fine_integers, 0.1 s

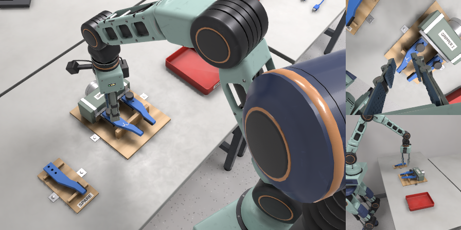R 495 166 1005, 0 0 -100, 97 -23 0, 40. Base. Camera -110 398 1845, 48 -35 -81, -53 -84 5
49479,16603,100499,-24614,-19515,58,3956,0,0,0

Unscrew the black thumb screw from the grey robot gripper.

50882,16114,100233,-25999,-17621,46,3957,1,-1,0
